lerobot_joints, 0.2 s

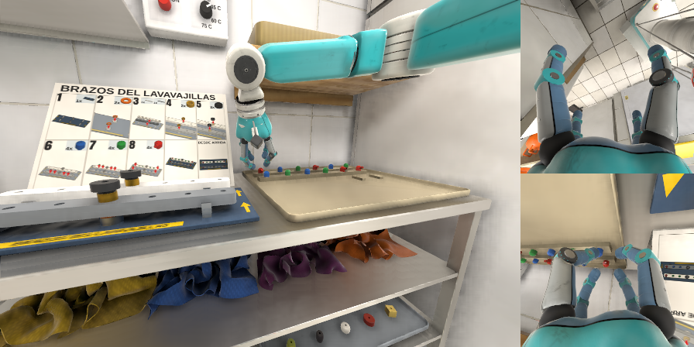R joints 93 63 -81 106 71 -94 47, 532 -304 75, 35 -38 -86, 92 32 24, 35, tips 0 -24 123, 24 0 123, 0 24 123, -24 0 123. L joints 82 100 -55 136 -63 93 -32, 296 340 127, -1 0 -100, 0 -100 0, 126, tips 0 73 123, 73 0 123, 0 -73 123, -73 0 123. Torso joints 366. Base. Head -34 12. Camera 155 -52 131, 81 -55 -20, -56 -83 0
{"right_j1.pos": 93.3, "right_j2.pos": 62.6, "right_j3.pos": -81.1, "right_j4.pos": 106.0, "right_j5.pos": 71.5, "right_j6.pos": -93.8, "right_j7.pos": 47.0, "right_grip.pos": 27, "right_thumb_x.pos": 0.0, "right_thumb_y.pos": -24.1, "right_thumb_z.pos": 122.9, "right_index_x.pos": 23.9, "right_index_y.pos": 0.0, "right_index_z.pos": 123.1, "right_middle_x.pos": 0.0, "right_middle_y.pos": 23.9, "right_middle_z.pos": 123.0, "right_ring_x.pos": -24.1, "right_ring_y.pos": 0.0, "right_ring_z.pos": 123.2, "left_j1.pos": 81.9, "left_j2.pos": 100.4, "left_j3.pos": -54.9, "left_j4.pos": 136.0, "left_j5.pos": -63.5, "left_j6.pos": 93.1, "left_j7.pos": -32.4, "left_grip.pos": 100, "left_thumb_x.pos": 0.0, "left_thumb_y.pos": 72.7, "left_thumb_z.pos": 123.1, "left_index_x.pos": 72.8, "left_index_y.pos": 0.0, "left_index_z.pos": 123.1, "left_middle_x.pos": 0.0, "left_middle_y.pos": -72.8, "left_middle_z.pos": 123.1, "left_ring_x.pos": -72.8, "left_ring_y.pos": 0.0, "left_ring_z.pos": 123.1, "t1.pos": 365.8, "forward.pos": 0.0, "left.pos": 0.0, "turn_left.pos": 0.0, "pan.pos": -34.3, "tilt.pos": 11.6}

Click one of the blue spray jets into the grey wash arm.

{"right_j1.pos": 89.7, "right_j2.pos": 66.3, "right_j3.pos": -80.8, "right_j4.pos": 104.5, "right_j5.pos": 69.8, "right_j6.pos": -86.6, "right_j7.pos": 39.7, "right_grip.pos": 28, "right_thumb_x.pos": 0.0, "right_thumb_y.pos": -24.5, "right_thumb_z.pos": 123.6, "right_index_x.pos": 24.4, "right_index_y.pos": 0.0, "right_index_z.pos": 123.6, "right_middle_x.pos": 0.0, "right_middle_y.pos": 24.1, "right_middle_z.pos": 123.5, "right_ring_x.pos": -23.9, "right_ring_y.pos": 0.0, "right_ring_z.pos": 123.3, "left_j1.pos": 81.8, "left_j2.pos": 100.4, "left_j3.pos": -54.9, "left_j4.pos": 136.0, "left_j5.pos": -63.4, "left_j6.pos": 93.1, "left_j7.pos": -32.4, "left_grip.pos": 100, "left_thumb_x.pos": 0.0, "left_thumb_y.pos": 72.7, "left_thumb_z.pos": 123.1, "left_index_x.pos": 72.8, "left_index_y.pos": 0.0, "left_index_z.pos": 123.1, "left_middle_x.pos": 0.0, "left_middle_y.pos": -72.8, "left_middle_z.pos": 123.1, "left_ring_x.pos": -72.8, "left_ring_y.pos": 0.0, "left_ring_z.pos": 123.1, "t1.pos": 365.9, "forward.pos": 0.0, "left.pos": 0.0, "turn_left.pos": 0.0, "pan.pos": -34.3, "tilt.pos": 11.6}
